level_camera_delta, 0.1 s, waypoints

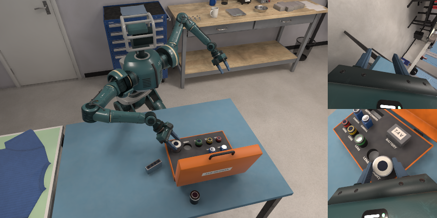R 43 965 743, 63 75 -21, -31 0 -95, 55. L 441 939 1405, 50 71 -50, 50 -70 -50, 60. Base. Camera 1857, -2 69 73, 100 3 0

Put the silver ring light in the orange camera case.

R500503498500500500492 L500501500500500500500 B500500500
